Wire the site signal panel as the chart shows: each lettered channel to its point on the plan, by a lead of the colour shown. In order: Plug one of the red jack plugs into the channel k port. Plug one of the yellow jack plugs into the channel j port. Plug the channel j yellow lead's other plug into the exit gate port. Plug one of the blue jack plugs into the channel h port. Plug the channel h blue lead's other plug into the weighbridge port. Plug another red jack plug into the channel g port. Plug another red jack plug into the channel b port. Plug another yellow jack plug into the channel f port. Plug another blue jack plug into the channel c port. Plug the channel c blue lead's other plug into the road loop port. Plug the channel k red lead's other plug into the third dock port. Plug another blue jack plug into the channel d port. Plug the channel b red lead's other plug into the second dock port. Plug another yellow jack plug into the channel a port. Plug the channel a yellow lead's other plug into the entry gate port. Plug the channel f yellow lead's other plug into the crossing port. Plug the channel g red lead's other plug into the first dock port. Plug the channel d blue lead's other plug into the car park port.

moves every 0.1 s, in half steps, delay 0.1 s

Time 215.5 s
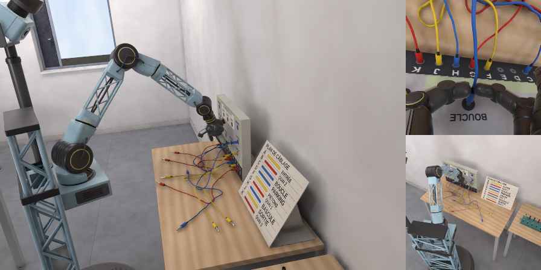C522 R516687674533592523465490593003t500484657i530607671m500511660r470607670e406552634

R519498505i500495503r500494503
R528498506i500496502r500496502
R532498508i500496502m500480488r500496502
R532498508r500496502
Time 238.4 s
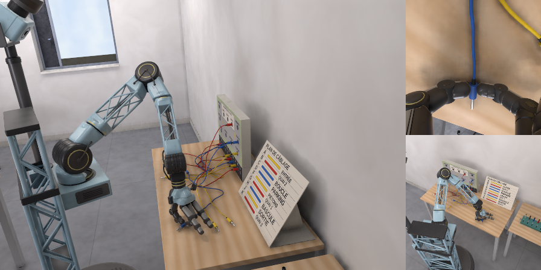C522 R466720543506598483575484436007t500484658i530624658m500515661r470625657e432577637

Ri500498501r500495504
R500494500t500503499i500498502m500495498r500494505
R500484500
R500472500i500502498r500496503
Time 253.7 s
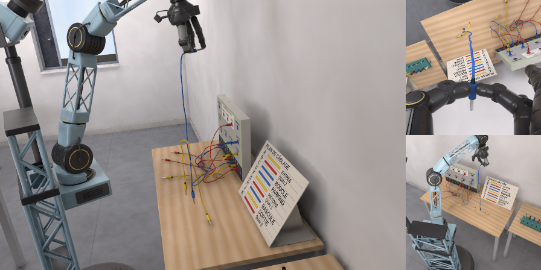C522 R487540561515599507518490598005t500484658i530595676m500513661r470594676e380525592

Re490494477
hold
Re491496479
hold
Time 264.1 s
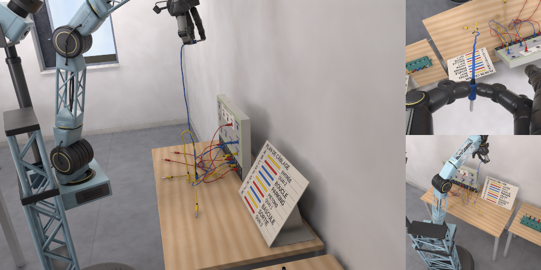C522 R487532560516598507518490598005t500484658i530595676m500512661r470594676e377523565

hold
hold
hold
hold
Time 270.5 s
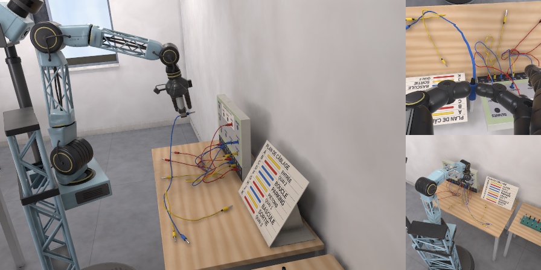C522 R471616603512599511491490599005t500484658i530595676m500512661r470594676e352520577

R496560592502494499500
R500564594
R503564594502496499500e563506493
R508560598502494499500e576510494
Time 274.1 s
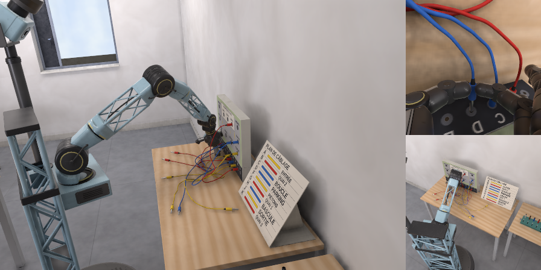C522 R507714711517591539483464592005t500484659i530595676m500512660r470594676e446577611

R508502501
R511502501
R508496501t500514491m500479486
R509492498500500497500
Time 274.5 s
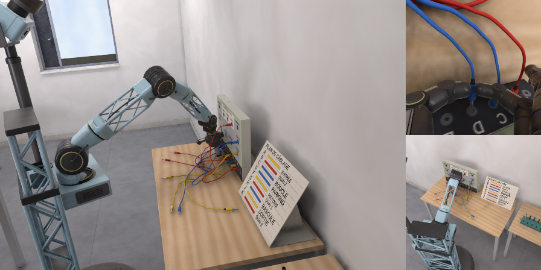C522 R509715711518590539481464592005t500484658i530595676m500512660r470594676e446578611

R506490495
R506488495502500496500
R506486495502498496500
R508486497501498494500
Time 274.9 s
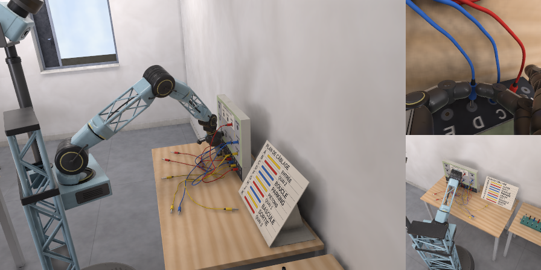C522 R510714711519590539480464591005t500485658i530595676m500513661r470594676e446577611

R509488498502498493500
R511494501502496493500
R512496503503496490500
R511498504501496492500
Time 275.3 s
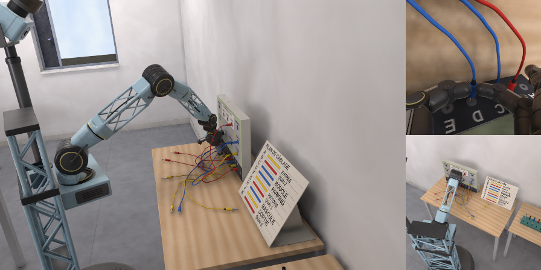C522 R511712711521589541477464590005t500484659i530595676m500513661r470594676e445576610

R508498504
hold
hold
R504500502502500499500
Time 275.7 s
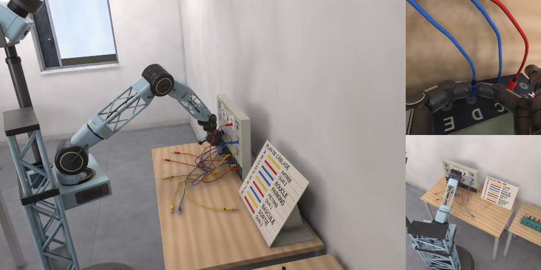C522 R512712711523588541475465590005t500484659i530595676m500513661r470594676e445576611

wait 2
R504500502t500511494m500483490
R506502501t500504498m500494497
Rt500499500m500500501
R503502500m500501500
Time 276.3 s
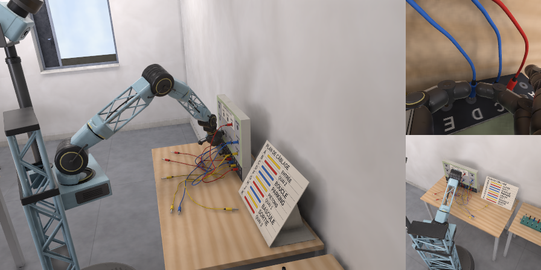C522 R512712711524588542475464590005t500484659i530595676m500513661r470594676e445576611

R500502500499498498500t500499500
R497504500498498497500t500498500m500501500
R490504500496496495500t500497500m500502500
R484502500494496492500t500503499i500530481m500496498r500530481
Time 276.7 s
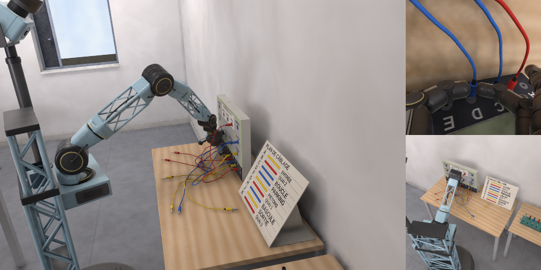C522 R512712711524588541473465590008t500483658i530595676m500515661r470594676e445575611

R482502499493496491500t500509496i500525485m500487493r500525485
R483504501493494491500t500513493i500510494m500481489r500511494
R490506500493494491500i500494504m500484491r500492505
R498504501495496491500t500509495i500492506m500487493r500492505
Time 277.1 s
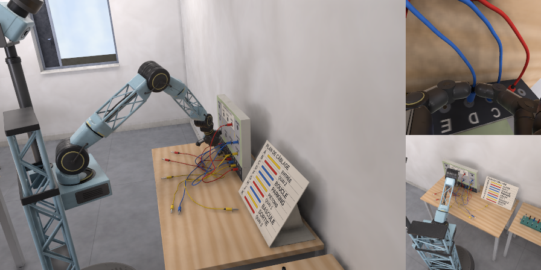C522 R509713711528588538468471590003t500485658i530617663m500511659r470617663e440572617

R501500504t500509495i500492505m500486492r500492505
R505500503498498497500t500511494i500492505m500484491r500492505
R514498505t500512493i500492504m500482489r500492504
R522498506t500513492i500492504m500481488r500492504
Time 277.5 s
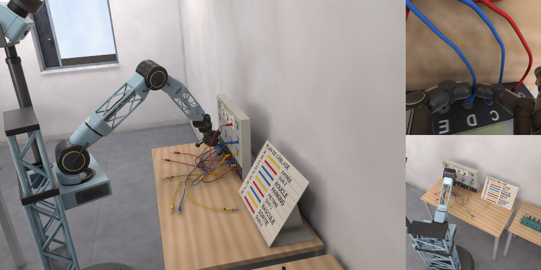C522 R509714711531588537466474590002t500485658i530606671m500511659r470605671e437571621

R529498505i500493503r500492504
R535498508t500513493i500493503
R532498508
R526498507m500481489
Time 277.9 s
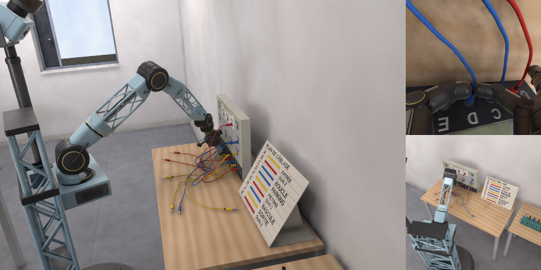C522 R512714712531588536465475590002t500486657i530598675m500511659r470596675e439573621

R523498507t500509495i500506497m500487492r500508496
R522498506t500502499i500516491m500497498r500520489
R514498505t500497501i500522487m500504501r500522487
R502498503t500496501i500518489m500505502r500519487
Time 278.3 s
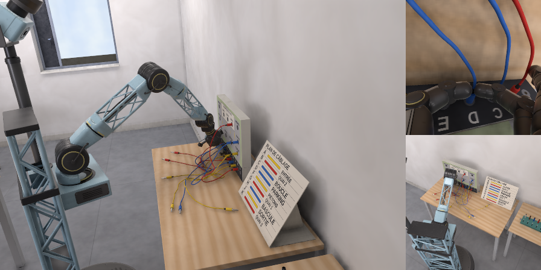C522 R513714712531588536466475590002t500486657i530602672m500511658r470603672e439574621

R500500503i500513490m500504502r500513490
Rt500498501i500508493m500503502r500508493
Rm500501501
R497500502t500499501
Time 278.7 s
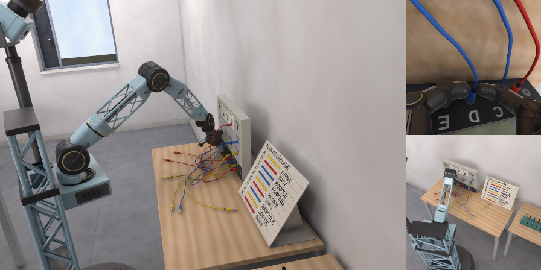C522 R514714712531588536465475590011t500482657i530622659m500516660r470624658e439574621

Rm500499500
Rt500498501m500501500r500503497
R500496500t500497500m500502499r500503497
R496494498t500497500r500503497
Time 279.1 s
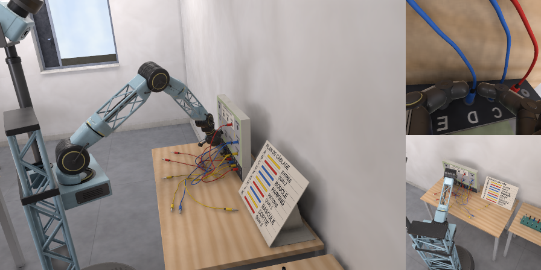C522 R513714712531588536465475590012t500481658i530624657m500516661r470620661e439574621

R491484495500502500500t500497500r500503497
R483476488500506500500t500500499m500501500r500506495
R468470492500518503500e455460517
R455472495498530504500r500507493e432456543
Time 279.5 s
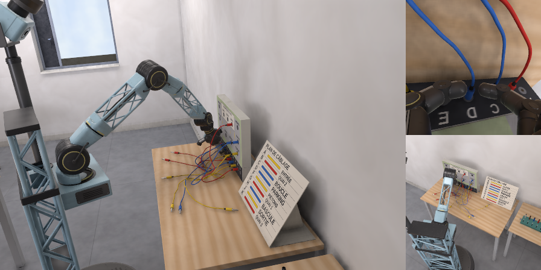C522 R511711711532588536467475591017t500478658i530624657m500518660r470618662e436570621

R451478503497538505500t500501500r500503497e420460563
R452484504497542505500r500502498e419470569
R457492503497542505500e420480570
R457492503497544502500r500504496e420486570
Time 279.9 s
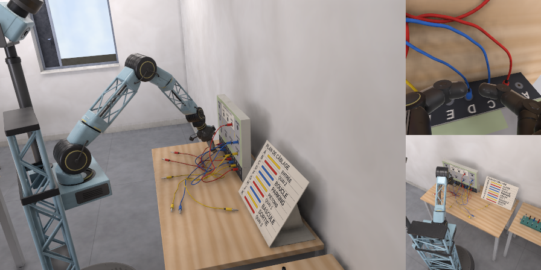C522 R502706711536589527490474596016t500479658i530625657m500518660r470622660e423563631

R453492509497548502500e419492571
R452492510497552505500e421498567
R452494510498554507500r500503497e425504564
R449494512499564508500r500503497e428510564
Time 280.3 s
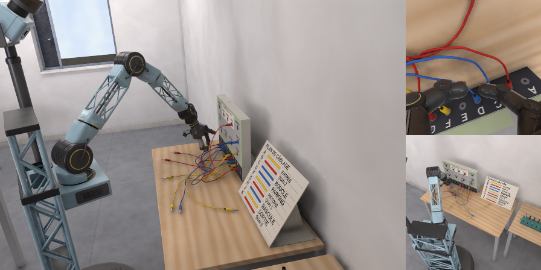C522 R493705712540591514523475594016t500479658i530625657m500518660r470622660e407560644

R446492515501576507500e432518566
R446492519502584509500
R451496518502586509500r500503497
R457496516503588508500
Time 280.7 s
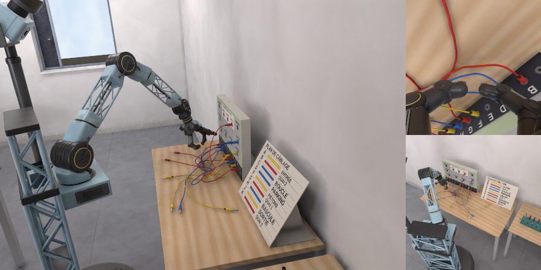C522 R482703714536593496567477570016t500479658i530625657m500519660r470621661e395563656

R458496518505588506500
R457494516507586505500r500503497
R458496515508584504500
R458496518508586504500r500503497
